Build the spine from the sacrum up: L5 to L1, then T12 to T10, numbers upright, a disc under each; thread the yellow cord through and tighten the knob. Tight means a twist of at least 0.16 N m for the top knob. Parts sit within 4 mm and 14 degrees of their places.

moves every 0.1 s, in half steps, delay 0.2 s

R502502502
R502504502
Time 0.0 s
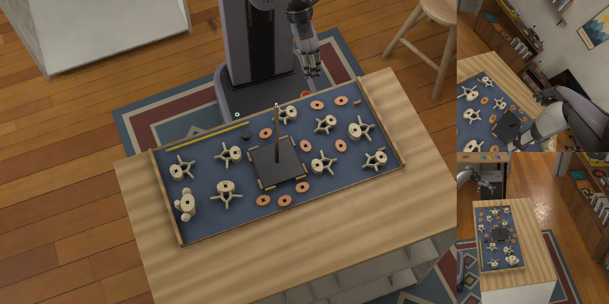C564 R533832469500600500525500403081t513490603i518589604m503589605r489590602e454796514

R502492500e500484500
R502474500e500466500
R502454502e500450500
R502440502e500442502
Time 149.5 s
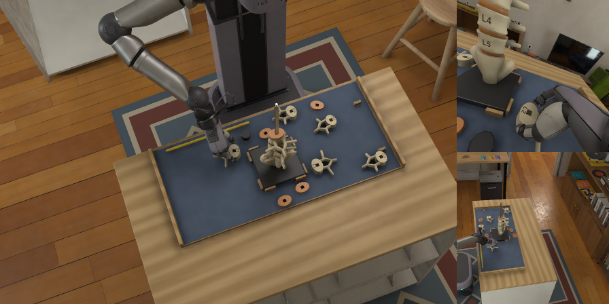C564 R479911443545589501503499400025t513513605i512565605m506537554r491534549e404844508

R508386432500454500500r500501499
R514392430498452500500
R518384427498446500500e675288412
R522374425498438500500e688330432
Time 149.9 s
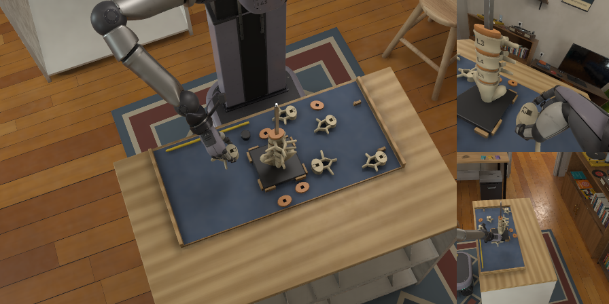C564 R479894434544589511525500403026t513514605i512565605m506538553r491535547e408815494

R528366431500430500500
R534364437502424502500
R540364445502422502500
R546366451504422502500
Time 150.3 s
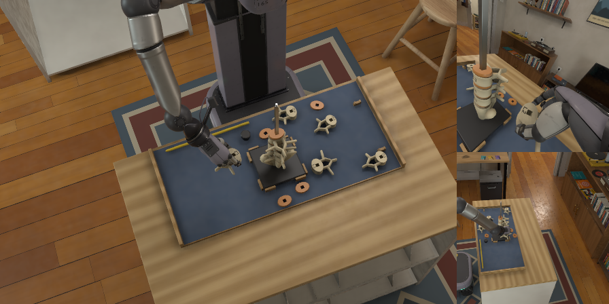C564 R482874422539589523555498416026t513514605i512565605m506538553r491536547e434786481

R555366458502424502500
R563366464502424502500
R573364474502424500500
R582368489502426500500
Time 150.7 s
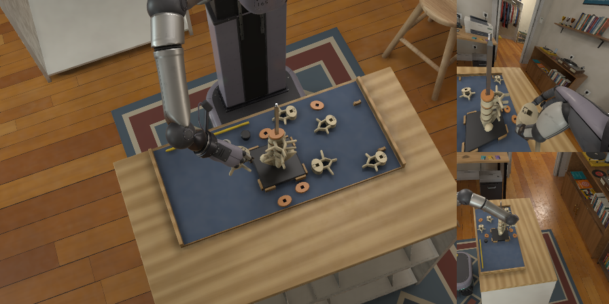C564 R489852414524589538584500447026t513514605i512565605m506538553r491536547e451783475

R594378513500428500500
R601396539500430500500
R598424567500438498500
R587454587500446498500
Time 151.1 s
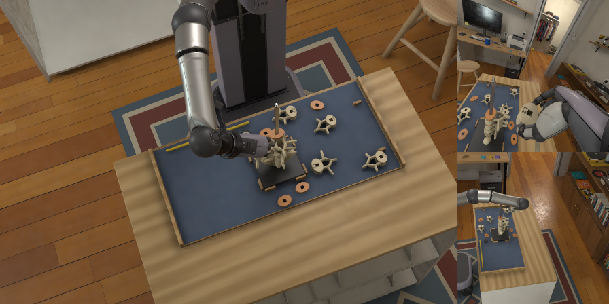C564 R501832412507589545599501484026t513514605i512565605m506538552r491536547e464790468

R565476592500458498500e533440539
R541490583500468500500t500521495r500501500e519440541
R520498563500480500500e509452532
R507504540502488500500
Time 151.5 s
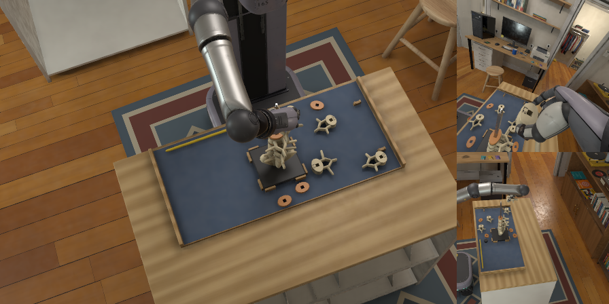C564 R514824425494589545599500513026t513514605i512565605m506538552r491536547e473788469

R501504524
hold
R502508506500498500500
hold
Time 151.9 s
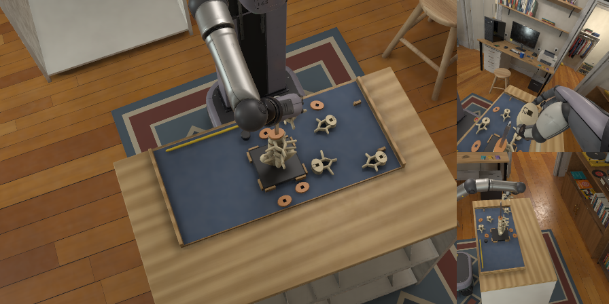C564 R515823431491589545598500520026t512514604i512565605m506538552r491537547e474782474

hold
hold
hold
R500506504
